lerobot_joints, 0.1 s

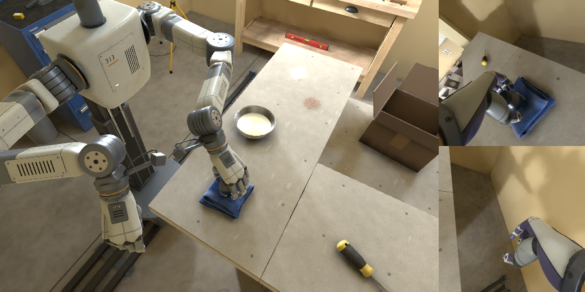R joints 121 66 -110 105 -112 88 -100, 560 -410 1222, 0 1 -100, 73 -69 -1, 22, tips 15 21 124, 15 72 126, 6 44 74, -10 40 66, -21 39 59. L joints 90 -4 -88 65 -121 70 -123, 639 -152 1130, 0 0 -100, -96 29 0, 58, tips 15 -10 124, 21 -83 126, 4 -83 126, -12 -79 122, -27 -84 109. Torso joints 811. Base. Camera 828 -480 1853, -32 50 -81, 85 53 -1
{"right_j1.pos": 120.8, "right_j2.pos": 65.9, "right_j3.pos": -110.2, "right_j4.pos": 104.6, "right_j5.pos": -112.2, "right_j6.pos": 87.9, "right_j7.pos": -100.2, "right_grip.pos": 23, "right_thumb_x.pos": 14.8, "right_thumb_y.pos": 21.4, "right_thumb_z.pos": 124.2, "right_index_x.pos": 15.2, "right_index_y.pos": 72.2, "right_index_z.pos": 125.6, "right_middle_x.pos": 5.8, "right_middle_y.pos": 43.9, "right_middle_z.pos": 73.6, "right_ring_x.pos": -10.2, "right_ring_y.pos": 40.0, "right_ring_z.pos": 65.8, "right_little_x.pos": -21.2, "right_little_y.pos": 39.1, "right_little_z.pos": 59.2, "left_j1.pos": 90.2, "left_j2.pos": -3.7, "left_j3.pos": -87.7, "left_j4.pos": 65.0, "left_j5.pos": -121.2, "left_j6.pos": 70.1, "left_j7.pos": -123.2, "left_grip.pos": 61, "left_thumb_x.pos": 15.2, "left_thumb_y.pos": -9.5, "left_thumb_z.pos": 124.4, "left_index_x.pos": 21.1, "left_index_y.pos": -83.0, "left_index_z.pos": 125.7, "left_middle_x.pos": 3.8, "left_middle_y.pos": -82.6, "left_middle_z.pos": 125.5, "left_ring_x.pos": -12.1, "left_ring_y.pos": -79.4, "left_ring_z.pos": 122.0, "left_little_x.pos": -27.4, "left_little_y.pos": -83.7, "left_little_z.pos": 109.1, "t1.pos": 811.0, "forward.pos": 0.0, "left.pos": 0.0, "turn_left.pos": 0.0}

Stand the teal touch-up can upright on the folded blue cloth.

{"right_j1.pos": 120.8, "right_j2.pos": 65.8, "right_j3.pos": -110.2, "right_j4.pos": 104.6, "right_j5.pos": -112.2, "right_j6.pos": 87.9, "right_j7.pos": -100.2, "right_grip.pos": 23, "right_thumb_x.pos": 15.0, "right_thumb_y.pos": 21.6, "right_thumb_z.pos": 124.1, "right_index_x.pos": 14.9, "right_index_y.pos": 72.7, "right_index_z.pos": 125.5, "right_middle_x.pos": 5.7, "right_middle_y.pos": 44.0, "right_middle_z.pos": 73.1, "right_ring_x.pos": -10.2, "right_ring_y.pos": 40.0, "right_ring_z.pos": 65.7, "right_little_x.pos": -20.9, "right_little_y.pos": 39.2, "right_little_z.pos": 59.4, "left_j1.pos": 90.2, "left_j2.pos": -3.7, "left_j3.pos": -87.7, "left_j4.pos": 65.0, "left_j5.pos": -121.2, "left_j6.pos": 70.0, "left_j7.pos": -123.2, "left_grip.pos": 61, "left_thumb_x.pos": 15.3, "left_thumb_y.pos": -9.0, "left_thumb_z.pos": 124.4, "left_index_x.pos": 20.7, "left_index_y.pos": -84.4, "left_index_z.pos": 125.7, "left_middle_x.pos": 3.8, "left_middle_y.pos": -84.6, "left_middle_z.pos": 125.5, "left_ring_x.pos": -12.1, "left_ring_y.pos": -84.9, "left_ring_z.pos": 122.0, "left_little_x.pos": -27.4, "left_little_y.pos": -84.7, "left_little_z.pos": 109.1, "t1.pos": 811.0, "forward.pos": 0.0, "left.pos": 0.1, "turn_left.pos": 0.0}
